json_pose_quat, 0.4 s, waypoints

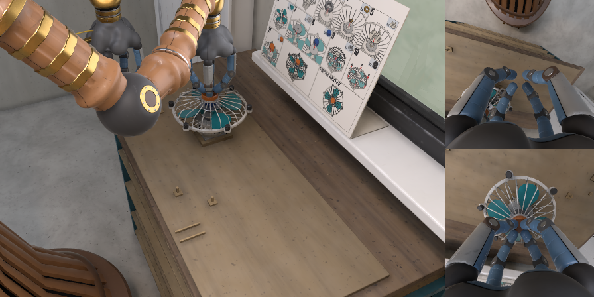R 630 39 170, 0 0 -100, 45 89 0, 15, tips 0 -18 179, 16 -1 179, 0 16 179, -19 0 179. L 415 130 190, 0 0 -100, -87 49 0, 24, tips 0 22 179, 22 0 179, -1 -22 179, -22 0 179. Base. Camera 230 -881 819, 33 68 -65, 90 -43 0
{"right": {"position": [0.630, 0.039, 0.170], "rotation": [0.000, 0.234, 0.972, 0.001], "gripper": 0.015, "thumb": [0.000, -0.018, 0.179], "index": [0.016, -0.001, 0.179], "middle": [0.000, 0.016, 0.179], "ring": [-0.019, 0.000, 0.179]}, "left": {"position": [0.415, 0.130, 0.190], "rotation": [0.001, -0.506, 0.863, 0.000], "gripper": 0.024, "thumb": [0.000, 0.022, 0.179], "index": [0.022, 0.000, 0.179], "middle": [-0.001, -0.022, 0.179], "ring": [-0.022, 0.000, 0.179]}, "base": [0.000, 0.000, 0.000]}

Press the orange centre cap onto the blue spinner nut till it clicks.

{"right": {"position": [0.630, 0.039, 0.161], "rotation": [0.001, 0.234, 0.972, 0.000], "gripper": 0.000, "thumb": [0.000, -0.010, 0.179], "index": [0.007, 0.000, 0.179], "middle": [0.000, 0.007, 0.179], "ring": [-0.011, 0.000, 0.179]}}
